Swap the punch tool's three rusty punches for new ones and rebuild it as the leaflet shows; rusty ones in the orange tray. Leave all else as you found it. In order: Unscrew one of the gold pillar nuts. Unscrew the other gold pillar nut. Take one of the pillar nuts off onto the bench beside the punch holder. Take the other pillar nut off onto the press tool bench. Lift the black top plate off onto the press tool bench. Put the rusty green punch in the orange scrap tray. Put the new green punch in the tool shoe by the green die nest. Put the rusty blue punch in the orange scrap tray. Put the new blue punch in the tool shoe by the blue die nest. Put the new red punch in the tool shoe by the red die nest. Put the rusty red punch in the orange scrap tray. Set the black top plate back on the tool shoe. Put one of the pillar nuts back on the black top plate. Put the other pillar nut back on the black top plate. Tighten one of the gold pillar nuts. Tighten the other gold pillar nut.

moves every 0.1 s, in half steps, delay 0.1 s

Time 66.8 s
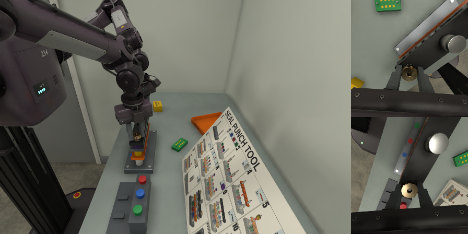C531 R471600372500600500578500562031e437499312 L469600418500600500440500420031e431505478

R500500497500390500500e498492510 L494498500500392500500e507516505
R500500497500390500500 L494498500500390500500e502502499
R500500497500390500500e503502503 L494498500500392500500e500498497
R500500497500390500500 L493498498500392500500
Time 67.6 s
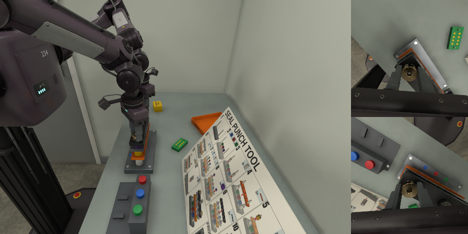C531 R471600372500600499431501573031e435495314 L469600418500600500585500447031e432508479

R500500500501390502500e506506500 L495498497500392500500
R500500500503390500500 L496498495500392500500e503502495
R500500500501390502500e504508499 L496498495500392500500e499496496
R499500498500390500500 L496498495500392500500
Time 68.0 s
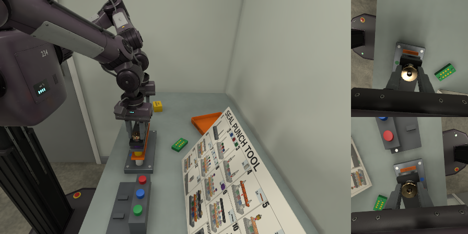C531 R471600372501600499400501499031e435495314 L468600418500600500596500526031e432508479

R499500498501390502500e503500503 L497498497499392498500e502498499
R499500498501392502500e504502502 L499498496499392498500e500496497
R499500498501392502500 L499498496500392500500
R499500498500398500515 L500498497500398500515e508518504
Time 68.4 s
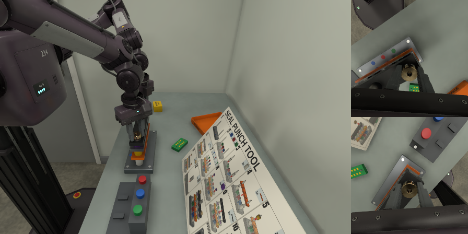C531 R471600372501600500434500425031e435495314 L468600418500600500546500589031e432508479

R499500498500432500509 L500498497500432500509
R499500498500468500500 L499498498500470500500
L499498498500490500500
R499498498500506500500 L499500498500504500500
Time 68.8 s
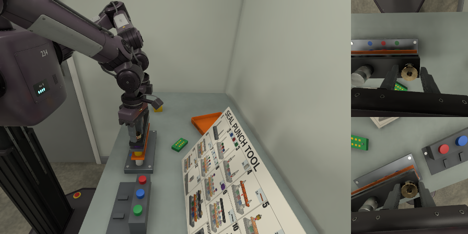C531 R471600372501600500472500404040e434493316 L468600418500600500504500600046e433510480

R497498500500546500500 L497500500499546498500
R496498501500588500500 L497498500499588498500e495482491
R497498500500606500500 L497498500500606500500
R499500498500608500500 L497498500500608500500
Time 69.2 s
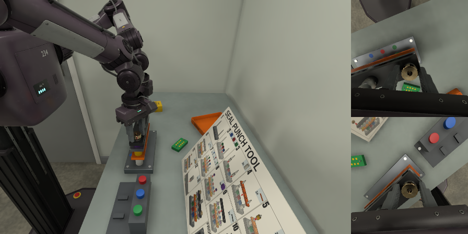C531 R471600372500600500433500426040e435495314 L469600418500600500547500588040e433509480

R499500498500608500500 L497500500500608500500e495482488
R497498500500608500500 L499498498502608499500
R497498500499608498500e510520494 L497498500502608499500
R497500500499606498500 L497498500500608500500e493478485
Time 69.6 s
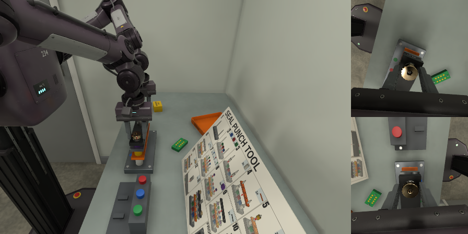C531 R471600372500600500400500500040e438501310 L469600418500600500597500525040e431504477

R497498500500606500500 L497498500500608500500
R497498500500608500500 L497498500500606500500
R497500500500608500500 L497500500500606500500e494480484
R497500500500608500500 L498500501500608500500
